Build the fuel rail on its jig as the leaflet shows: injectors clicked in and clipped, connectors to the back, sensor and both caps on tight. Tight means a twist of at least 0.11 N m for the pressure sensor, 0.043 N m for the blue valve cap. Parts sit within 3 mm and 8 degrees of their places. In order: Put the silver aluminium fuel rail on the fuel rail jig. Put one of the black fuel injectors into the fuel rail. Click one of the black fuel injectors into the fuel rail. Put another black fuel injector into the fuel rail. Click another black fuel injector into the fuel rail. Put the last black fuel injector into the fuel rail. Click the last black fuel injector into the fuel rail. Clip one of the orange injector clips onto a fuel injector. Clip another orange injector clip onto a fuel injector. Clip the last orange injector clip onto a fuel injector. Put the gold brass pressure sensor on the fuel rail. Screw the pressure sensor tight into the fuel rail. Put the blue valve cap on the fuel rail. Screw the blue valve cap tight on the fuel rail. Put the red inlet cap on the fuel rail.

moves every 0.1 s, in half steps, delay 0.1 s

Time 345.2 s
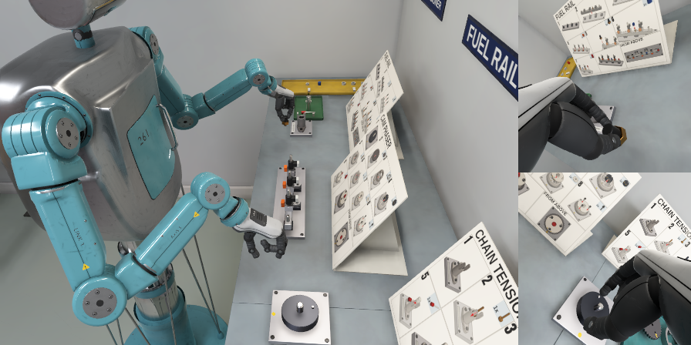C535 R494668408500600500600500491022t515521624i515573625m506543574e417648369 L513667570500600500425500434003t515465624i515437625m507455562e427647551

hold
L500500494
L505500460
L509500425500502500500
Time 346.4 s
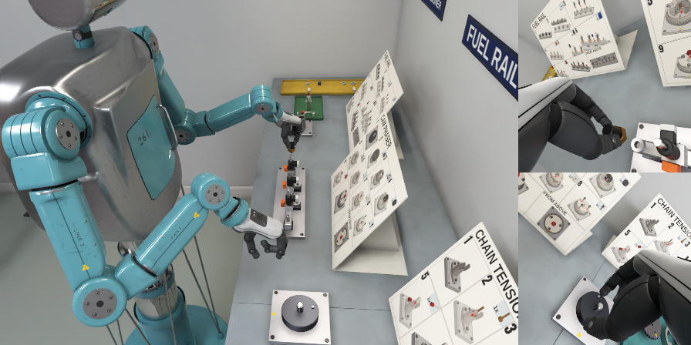C535 R494668408500600500600500491022t515521624i515573625m506543574e417648369 L516678539500600500423500436003t515465624i515437625m507455562e428653535

L499518498
hold
hold
hold
hold
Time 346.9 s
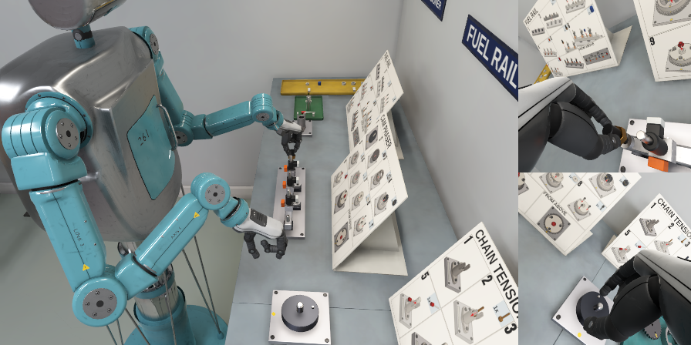C535 R494668408500600500600500491022t515521624i515573625m506543574e417648369 L516683538500600499423500436003t515465624i515437625m507455562e427653534

L500498500
L500498500502500499500
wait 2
L500504500
L498508501
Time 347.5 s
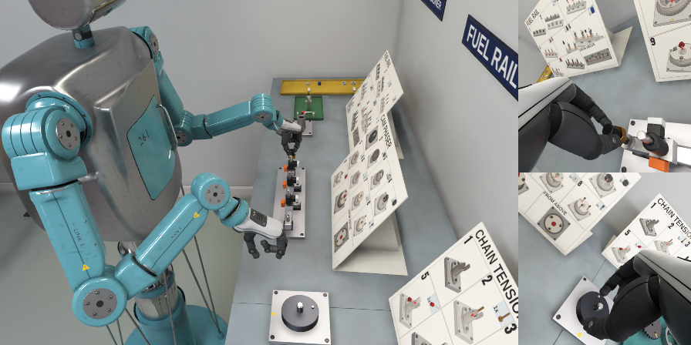C535 R494668408500600500600500491022t515521624i515573625m506543574e417648369 L516683538500600500423500436003t515465624i515437625m507455562e427653534

L498512501499500503500
L498512501
L500512500
L500512500
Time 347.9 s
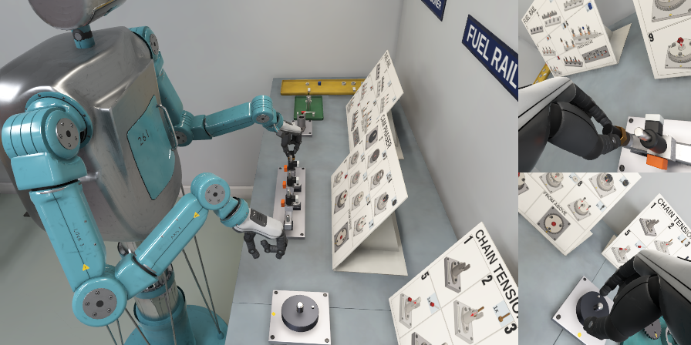C535 R494668408500600500600500491022t515521624i515573625m506543574e417648369 L516685539499600500423499436003t515465624i515437625m507455562e426653534

hold
hold
L500500500
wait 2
L500502500500546500500e481490555
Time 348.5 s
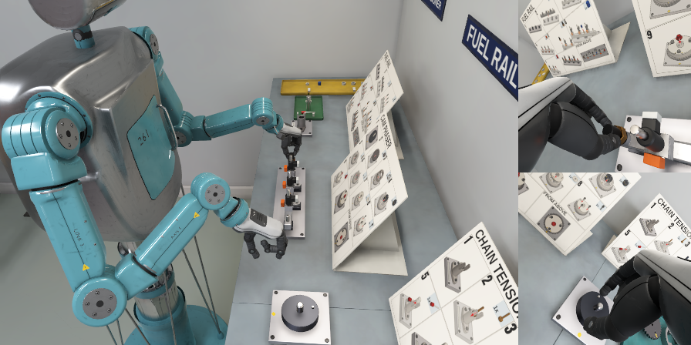C535 R494668408500600500600500491022t515521624i515573625m506543574e417648369 L516687538499600500423499436004t516465624i516438625m507455562e426653534

L500502500500592500500
L498502501500612500500
L499502498498614501500
L499502498496616501500
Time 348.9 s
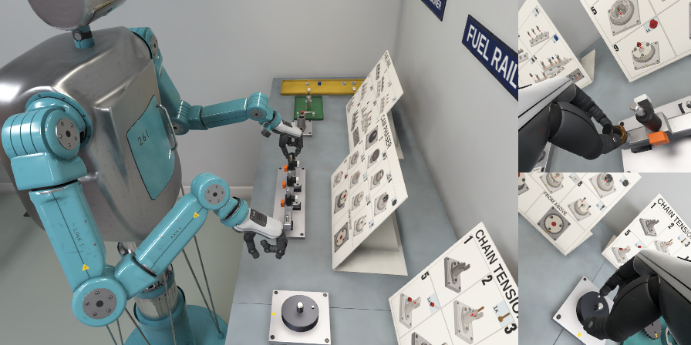C535 R494668408500600500600500491022t515521624i515573625m506543574e417648369 L516687539499600501400500492003t517465624i515438625m507455562e422646556

L499502498496616501500
L499502498496614501500e554440555
L499500498498612501500
L499500498497614499500
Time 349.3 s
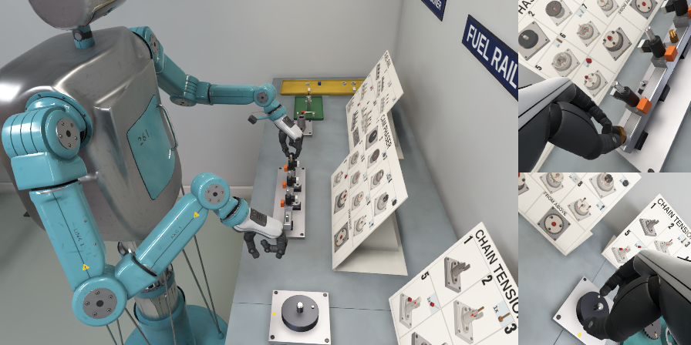C535 R494668408500600500600500491022t515521624i515573625m506543574e417648369 L516687539499600501420499560003t516465624i515438625m507455562e429635569

L499502498497616499500
L499502496498616501500
L499500496498614501500
L499500496501614502500
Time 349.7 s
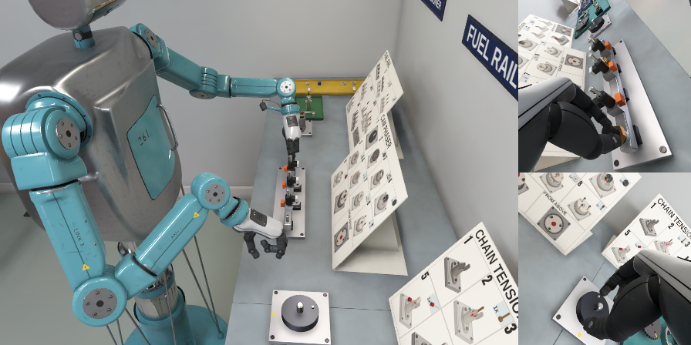C535 R494668408500600500600500491022t515521624i515573625m506543574e417648369 L516687539500600500499500600003t517465624i515438625m507455562e453627562

L501502496501616502500
L499502496501616502500
L499500496500608500500
L499500496502570499500t499485495
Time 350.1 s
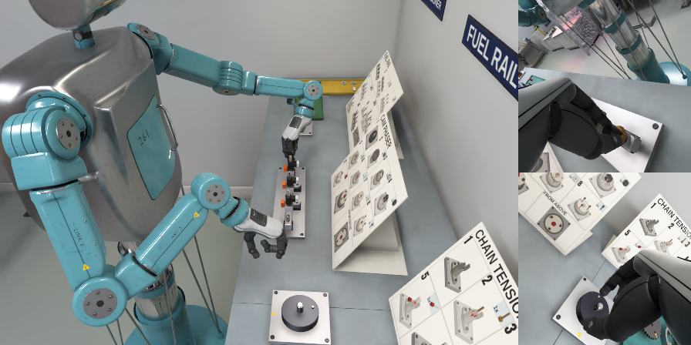C535 R494668408500600500600500491022t515521624i515573625m506543574e417648369 L516687539500600499572501569004t518465624i515438625m507455562e473617545

L497500499503528501500
L497500499
hold
hold
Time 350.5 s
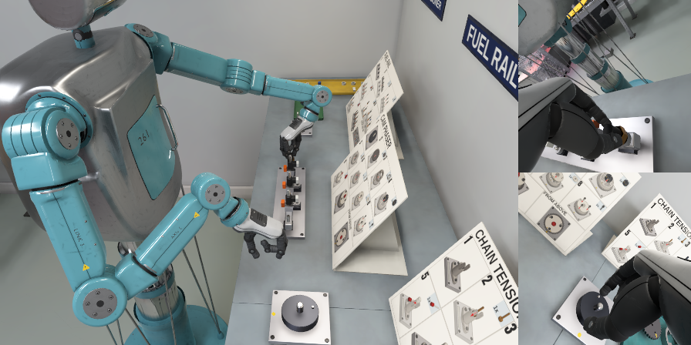C535 R494668408500600500600500491022t515521624i515573625m506543574e417648369 L516687539499600499585501552004t518465624i515438625m507455562e475616542

L499500498502500499500t499492498i501507498
L497500499502492499500t500501500i500501500
L497500499502454499500i500499500
L497500499500412500500t500501500i500498500
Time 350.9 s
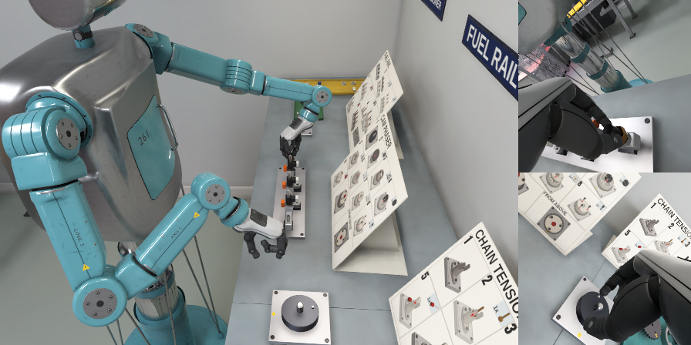C535 R494668408500600500600500491022t515521624i515573625m506543574e417648369 L516687539500600500582500557006t518467625i515438625m507455562e472618546

L498500501500390500500t500501500i500497500
L498500501500386500500i500497500
L500498500500386500500t501501499i500499500
L500498500499384498500i500501500
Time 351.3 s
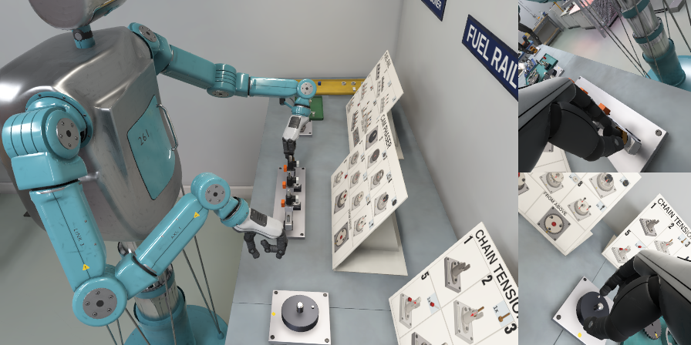C535 R494668408500600500600500491022t515521624i515573625m506543574e417648369 L516687538499600501530499595009t517469625i515435625m507455562e459625558

L500498500499384498500e390526556
L501500502499384498500
L500500500499386498500t499503500i500499500m500501504
L499498498499390498500t498503500m500501506e422526507
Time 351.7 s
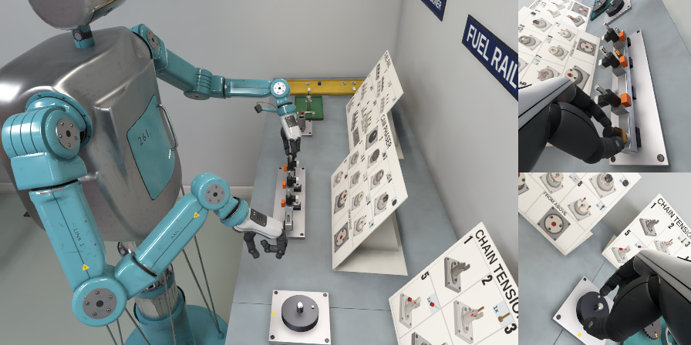C535 R494668408500600500600500491022t515521624i515573625m506543574e417648369 L516687539498600501442498581009t518470624i515436625m507455562e433632570

L501498497499390496500
L502500499499388496500t498501500i500499500m500502505e448560444
L503498501501384497500m499502504
L503498501502384499500m499501504
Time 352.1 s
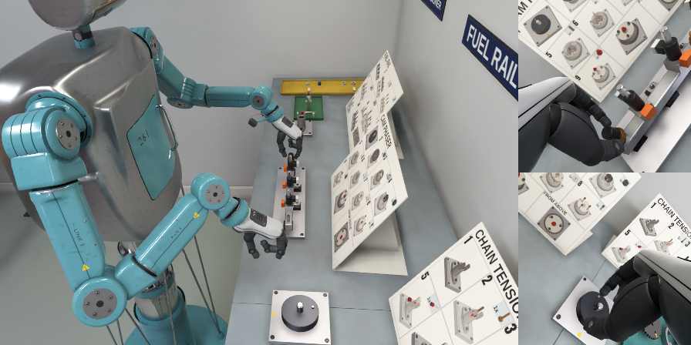C535 R494668408500600500600500491022t515521624i515573625m506543574e417648369 L516687538499600499403499526012t516473624i515434625m507456568e424639565

L503498501502384499500
L501500502502384499500m500500502
L500500500504384501500m500499502
L501500496503386501500e567504419
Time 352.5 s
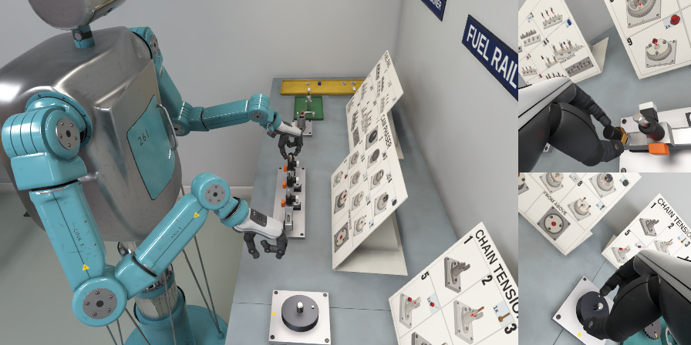C535 R494668408500600500600500491022t515521624i515573625m506543574e417648369 L516686539499600498416499446012t515473624i515434625m506458572e425651542

L501498497503386501500e582486445
L501498504504384501500m500499501
L500500500503384501500
L501500496503392503500
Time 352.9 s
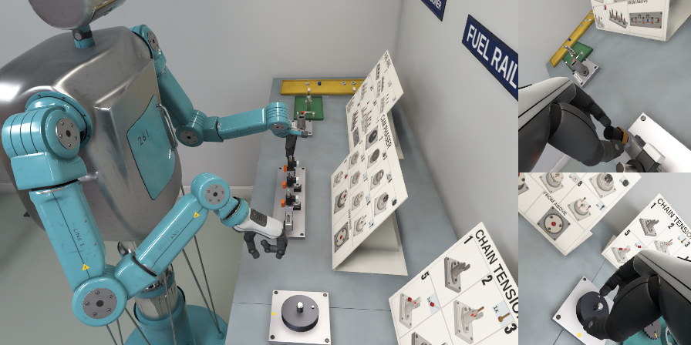C535 R494668408500600500600500491022t515521624i515573625m506543574e417648369 L516687539501600499492499400013t515473624i515434625m506457574e444649522

L501498496503428503500
L499498496501470502500
hold
hold
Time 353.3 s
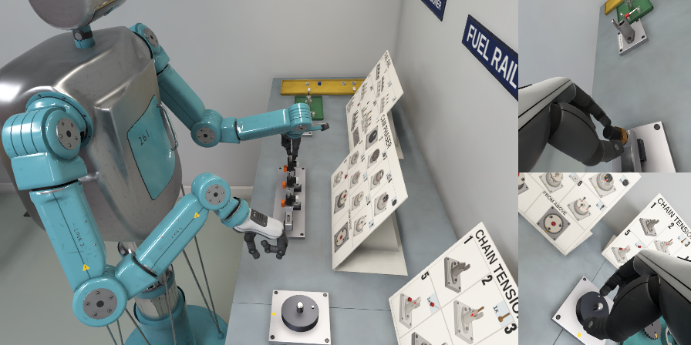C535 R494668408500600500600500491022t515521624i515573625m506543574e417648369 L516686538500600500535500406013t515473624i515434625m506457574e452645516

L502500499
Lt500496500i500503500
hold
Lt500496500i500503500
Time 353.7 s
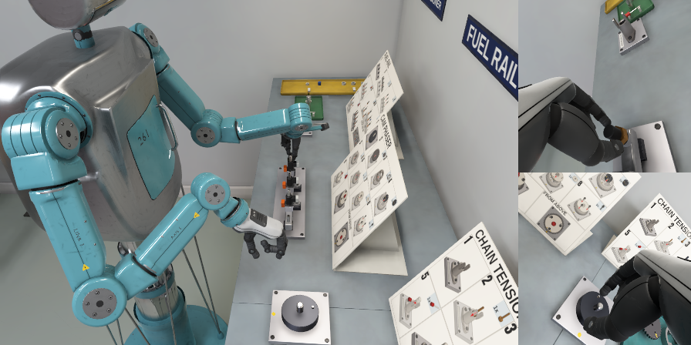C535 R494668408500600500600500491022t515521624i515573625m506543574e417648369 L516686538500600500534500406012t515472624i516434625m506457574e452645516

L500500500500502500500t500496500i500503500
Li500503500
L500502500500502500500t500496500i500504500
L500502500500522500500t500498499i500502499
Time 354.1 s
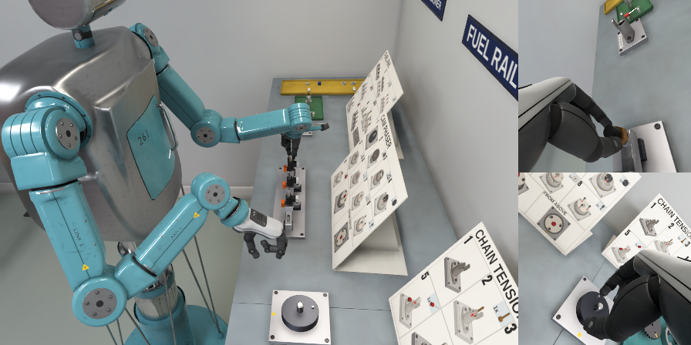C535 R494668408500600500600500491022t515521624i515573625m506543574e417648369 L516686538500600500533500406006t516468624i516437625m506456574e452645516

L501500502500564500500t500492497i501508497m500500498
L499500503500598500500t501487495i502513495m500500497
L498500501499612498500t501486495i502513495m500500497e415532583
L500500500499614498500i502512496m500500497e420516605
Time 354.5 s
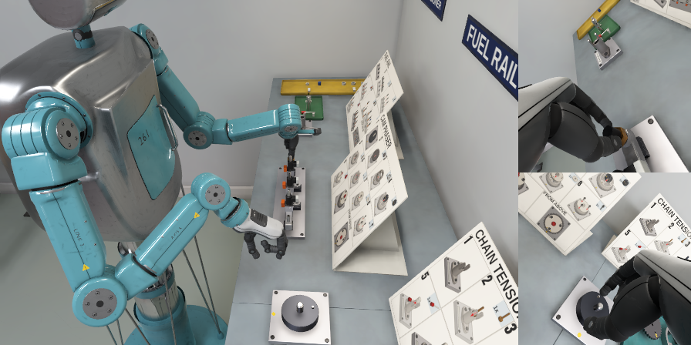C535 R494668408500600500600500491022t515521624i515573625m506543574e417648369 L516687538499600500484500401004t516467624i516439624m506456572e438651527

L500500500500614500500i502512496m500500497
L500498500500614500500t500487496m500500497
L500498500497614499500m500500497e450466617
L500500500497614499500
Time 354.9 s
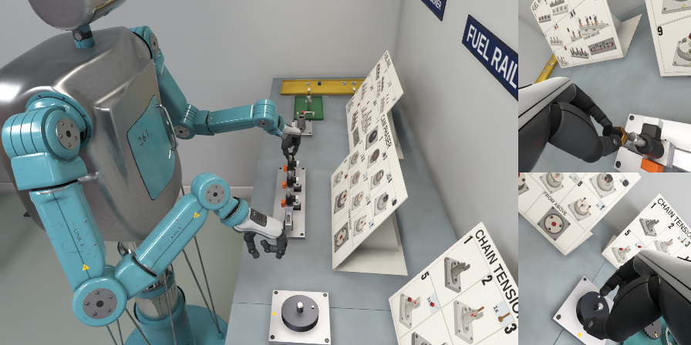C535 R494668408500600500600500491022t515521624i515573625m506543574e417648369 L516687538499600501417500444004t516466623i516439624m506456569e425648550

L500500500498614501500i502513496m500500497
L499500498496612501500
L499500498496608501500
L500500500496604501500m500500497
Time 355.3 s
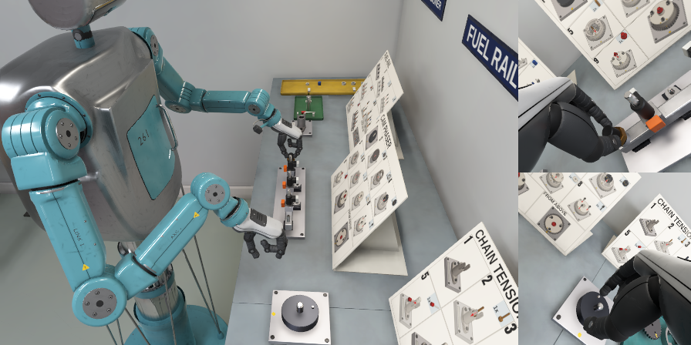C535 R494668408500600500600500491022t515521624i515573625m506543574e417648369 L516687538499600501402499522004t515466623i515439625m507456566e426633571

L501498502497600499500
L501498504497598499500e562456514
L503500503498604501500
L503498501498610501500
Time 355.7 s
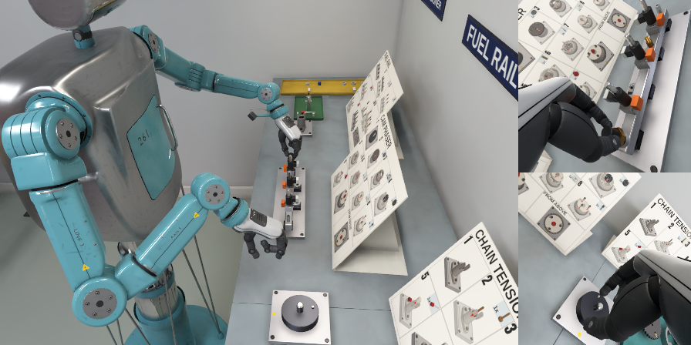C535 R494668408500600500600500491022t515521624i515573625m506543574e417648369 L515687539499600501441499581003t516466623i516439625m507456563e439624575

L501498497498614501500
L501500497498614501500
L501500497498616501500
L501498496500616500500
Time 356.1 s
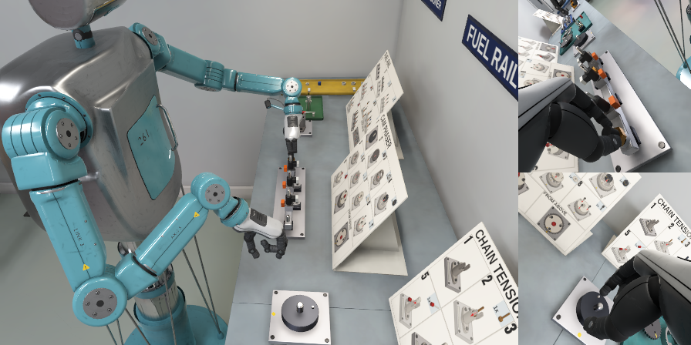C535 R494668408500600500600500491022t515521624i515573625m506543574e417648369 L516687539500600500518500598003t516466624i516439625m507456563e459622562

L501498496500616500500
L501498496503610501500
L501498496503574501500
hold
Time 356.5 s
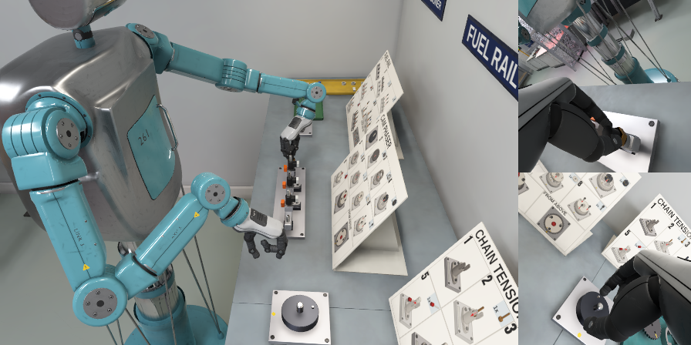C535 R494668408500600500600500491022t515521624i515573625m506543574e417648369 L516687539500600499582500558003t517466624i516440625m507456563e474616545

L499498496501508502500
Lt497487496m500499500
hold
hold
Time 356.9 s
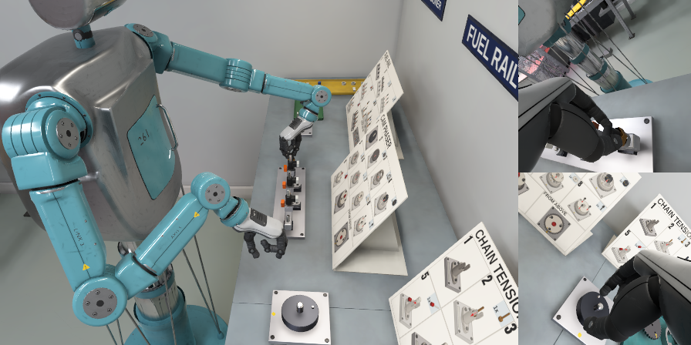C535 R494668408500600500600500491022t515521624i515573625m506543574e417648369 L516687539500600499585501552004t517466624i516440625m507456563e474615544

Lt499492498i501507498
L501500497502490499500t500499500i500501500
L503500497502452499500t501501500i500499500m500501500
L503500497500412500500t501501500i500498500
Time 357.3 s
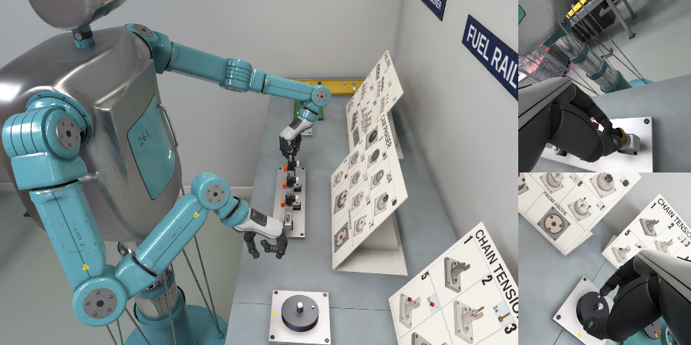C535 R494668408500600500600500491022t515521624i515573625m506543574e417648369 L516687539500600500584500554005t517467624i516439625m507455563e474615544

L500502500500392500500t500502500i500498500e424536591
L499500503500386500500i500498500
L498500501498386501500
L500498500498386501500t500502500m500500502
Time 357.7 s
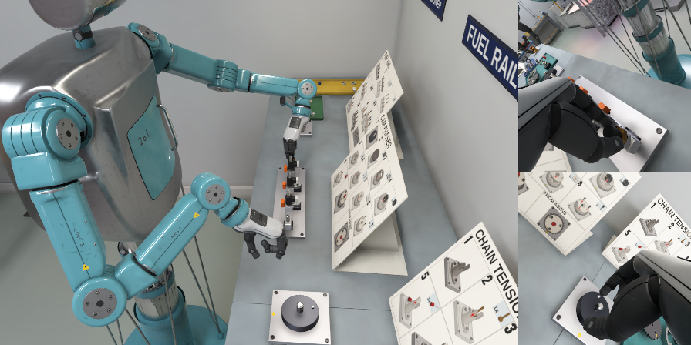C535 R494668408500600500600500491022t515521624i515573625m506543574e417648369 L516687539500600501530499595008t517470624i516437625m507456563e460622561

L500500500500384500500t499502500i500499500m500501506
L498500501500384500500i500498500m500502507
L497500499499390498500t499502500m500500504e418504538
L501500496499396496500t499501500m500500502e424536501
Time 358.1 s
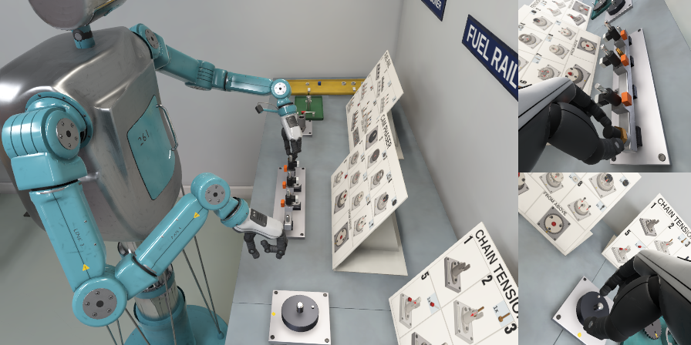C535 R494668408500600500600500491022t515521624i515573625m506543574e417648369 L516687539498600501442498581010t516471624i516435625m507458569e436625575

L501500497499398498500t499501500m500500502e430568465
L500500500499396498500m500500502
L501500504501392497500m500500502e461576425
L501500504504388499500m500500502
